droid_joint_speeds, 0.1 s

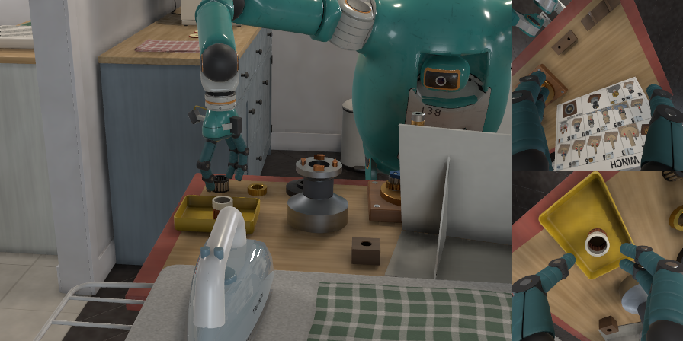R joints 90 101 -86 86 106 -74 -138, 450 -546 94, 0 0 -100, -78 62 0, 58, tips 0 -38 146, 12 37 146, -12 37 147. L joints 117 62 -65 95 -71 106 106, 479 151 303, 0 0 -100, 75 67 0, 126, tips 0 75 145, 12 -74 147, -12 -74 147. Torso joints 434. Camera 1777 -532 610, -93 4 -35, 4 100 0

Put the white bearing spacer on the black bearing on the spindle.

[-0.12, -0.10, -0.10, -0.07, 0.01, 0.21, -0.03, 0.53, 0.000, 0.000, 0.000, 0.000, 0.000, 0.000, 0.000, 0.000, 0.000, 0.00, 0.00, 0.00, 0.00, 0.00, 0.00, 0.00, 0.00, 0.000, 0.000, 0.000, 0.000, 0.000, 0.000, 0.000, 0.000, 0.000, 0.000]
